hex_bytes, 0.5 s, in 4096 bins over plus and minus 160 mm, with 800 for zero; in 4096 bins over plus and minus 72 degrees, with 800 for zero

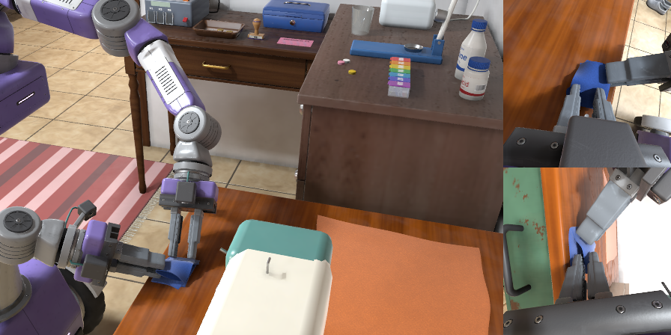R -141 606 693, 94 32 9, 32 -95 3, 9. L -101 606 731, -7 71 -70, -99 0 10, 22. Camera 1390, 2 51 86, 100 -3 0

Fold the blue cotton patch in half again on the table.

7F08565D68818097F883E8837FE76E800800800A96
